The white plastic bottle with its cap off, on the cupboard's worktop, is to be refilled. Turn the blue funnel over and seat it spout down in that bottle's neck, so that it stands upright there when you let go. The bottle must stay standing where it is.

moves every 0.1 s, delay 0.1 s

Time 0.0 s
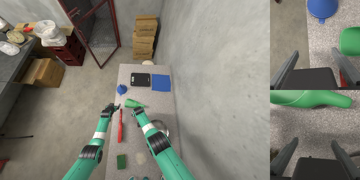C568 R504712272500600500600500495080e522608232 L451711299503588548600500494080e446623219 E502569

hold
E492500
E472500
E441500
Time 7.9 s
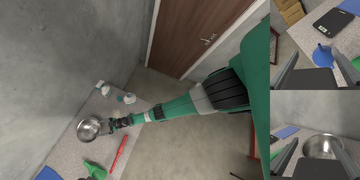C569 R432675245404522481487525596080e538622263 L443680120436564458458515589080e535627173 E425569

B495507482
B497504490
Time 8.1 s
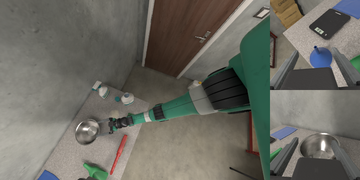C569 R433679248404522480486525596080e539626268 L446684123436564457456515589080e538631178 E425569

hold
hold
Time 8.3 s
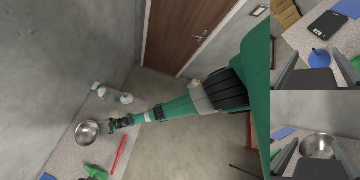C569 R431676241405522478483525595080e536623264 L447681117437564456454515588080e537628174 E425569

hold
hold
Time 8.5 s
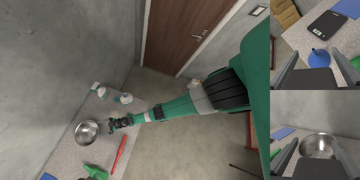C569 R431676241405522478483525595080e536623265 L447681117437564456454515587080e537628175 E425569

L499508497503498499500
L499517494507495498500
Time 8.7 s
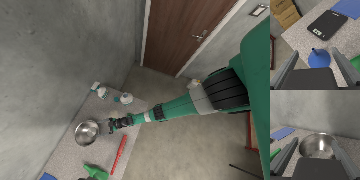C569 R431676241405522478483525595080e536623265 L447681117437564456454515587080e537628174 E425569

L499527491513492496500
L499533489517490495500
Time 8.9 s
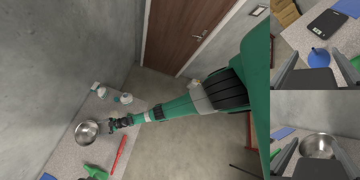C569 R431676241405522478483525595080e536623265 L446684116440567457451512587080e534628173 E425569

L497532489515491495500
L495526490511493496500
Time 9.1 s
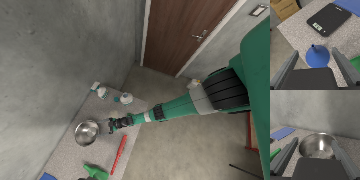C569 R431676241405522478483525595080e536623265 L446690114444573461447504584080e529627169 E425569

L496516494
hold
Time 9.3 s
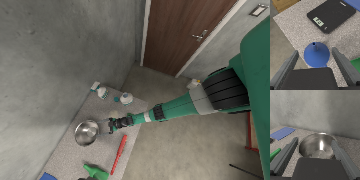C569 R431676241405522478483525595080e536623265 L445695113447576463443501582080e525627167 E425569

hold
hold
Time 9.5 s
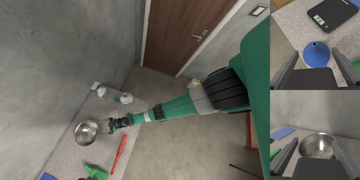C569 R431676241405522478483525595080e536623265 L445696112448577464443500582080e525627167 E425569

L500500500
L499501500500500500485
L497505498
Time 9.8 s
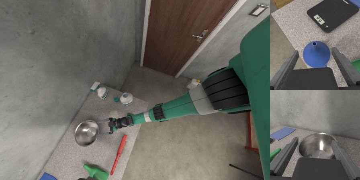C569 R431676241405522478483525595080e536623265 L445696112448577464443500582080e525627167 E425569

L493510495500500500471
L488517492
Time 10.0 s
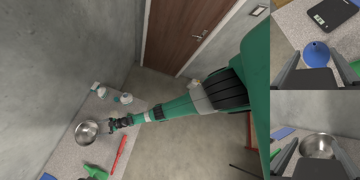C569 R431676241405522478483525595080e536623265 L444697112448577464443500582058e523626166 E425569

L485522490500500500478
L485521490
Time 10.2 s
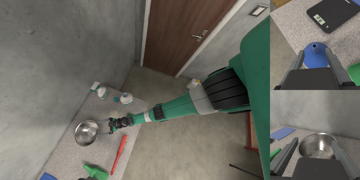C569 R431676241405522478483525595080e536623265 L442701110448577464443500582037e519625163 E425569

L489517492
L494510495
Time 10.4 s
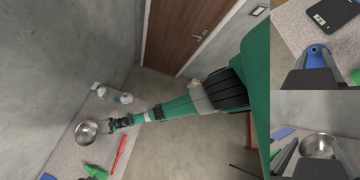C569 R431676241405522478483525595080e536623265 L439704108448577464443500582036e514624160 E425569

hold
hold
